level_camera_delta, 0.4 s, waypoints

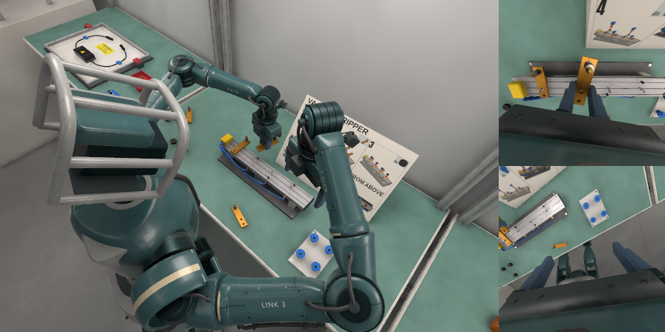R 132 560 371, 0 100 0, 49 0 -87, 110. L 62 768 684, 1 100 0, 55 -1 -83, 23. Base. Camera 923, 0 80 60, 100 0 0

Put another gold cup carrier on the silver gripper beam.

R500501500 L527520424500476500477 B500500500
